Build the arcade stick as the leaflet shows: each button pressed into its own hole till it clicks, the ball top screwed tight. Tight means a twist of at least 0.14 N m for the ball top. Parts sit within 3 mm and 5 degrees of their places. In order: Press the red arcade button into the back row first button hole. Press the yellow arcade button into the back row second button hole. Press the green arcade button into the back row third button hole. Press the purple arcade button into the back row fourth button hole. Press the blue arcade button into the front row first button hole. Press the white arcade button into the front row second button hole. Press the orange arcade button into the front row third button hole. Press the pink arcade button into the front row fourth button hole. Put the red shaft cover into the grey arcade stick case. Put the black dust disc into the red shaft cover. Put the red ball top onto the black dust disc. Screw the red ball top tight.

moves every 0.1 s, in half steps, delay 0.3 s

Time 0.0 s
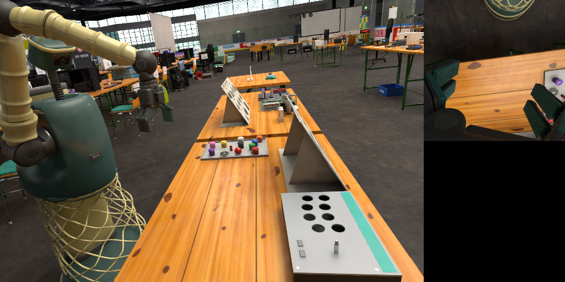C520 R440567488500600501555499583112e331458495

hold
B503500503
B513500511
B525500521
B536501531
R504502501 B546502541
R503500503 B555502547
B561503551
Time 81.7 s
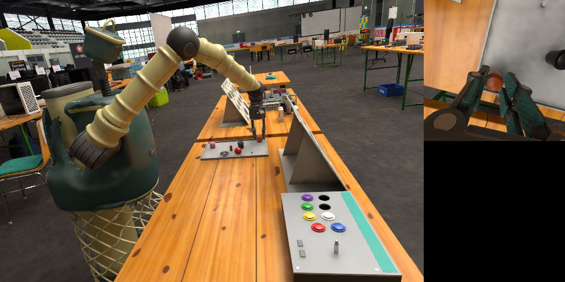C520 R546618573500600500401500516029e474498500

hold
R499494496
R495480488
R489470467
R480472437
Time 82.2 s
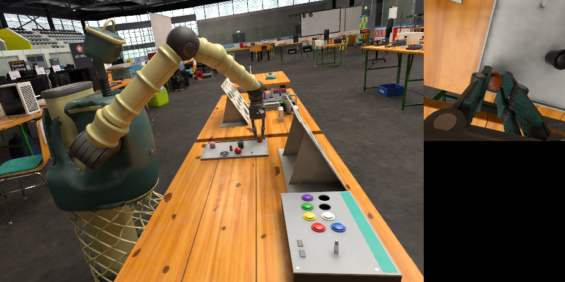C520 R546617573500600500401500516021e474498500

R473480414
R471486401e473468420
R469488398e471470418
R467490397e468472421
R466490395e461472423
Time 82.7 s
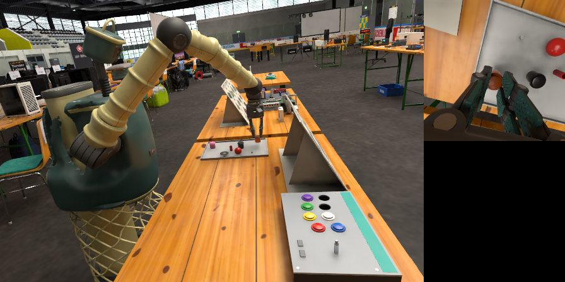C520 R542611558501600500401501516021e468490490

R468490396e461478423
R471490392e460480422
R473490393e460484422
R475488394e458488422
R477490392497500501500e457492424
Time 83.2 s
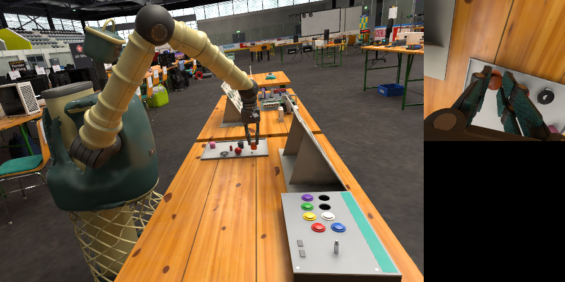C520 R532609530501600501401501516021e458483468

R480490391e455494423
R482490392
R484488392
R488490391
R493490391
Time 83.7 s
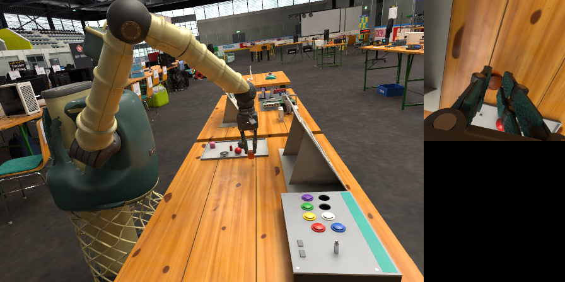C520 R526607504500600500401500516021e446480446

R495490389e456514427
R497490390
R503490392
R509488392
R516488390e469524444
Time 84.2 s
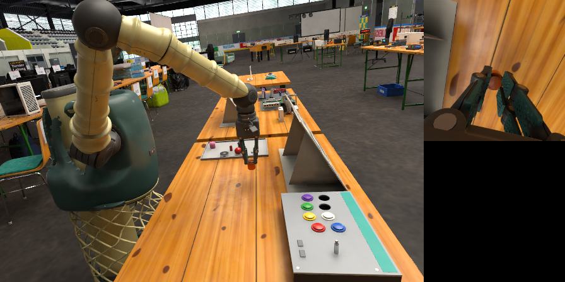C520 R522604472500600501401500516021e433481426

R524490392e478528449
R532490393e487530456
R541490397
R548490402
R560492408
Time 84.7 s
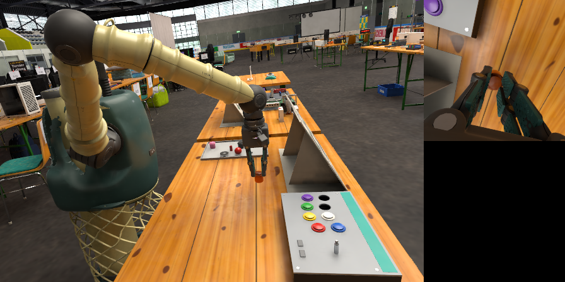C520 R524602445500600501401500516021e424488409

R571494415
R582496427
R591496437e561540505
R592496449e566542510
R585498464
